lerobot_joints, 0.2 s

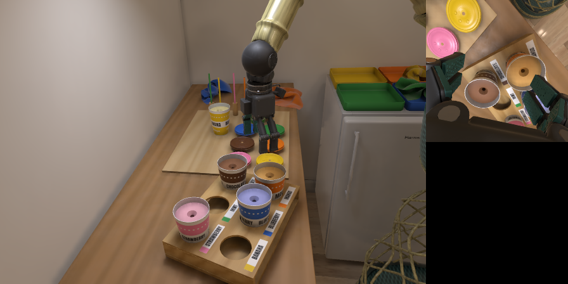R joints 140 1 37 110 -36 -42 30, 632 76 992, 0 0 -100, -47 88 0, 104. Torso joints 633. Camera 555 854 1438, 23 -84 -49, -97 -22 -8
{"j1.pos": 139.5, "j2.pos": 0.6, "j3.pos": 37.0, "j4.pos": 109.6, "j5.pos": -36.0, "j6.pos": -42.2, "j7.pos": 29.6, "grip.pos": 93, "t1.pos": 633.0}

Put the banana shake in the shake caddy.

{"j1.pos": 139.1, "j2.pos": 3.7, "j3.pos": 34.3, "j4.pos": 109.2, "j5.pos": -37.1, "j6.pos": -42.9, "j7.pos": 26.1, "grip.pos": 93, "t1.pos": 633.0}
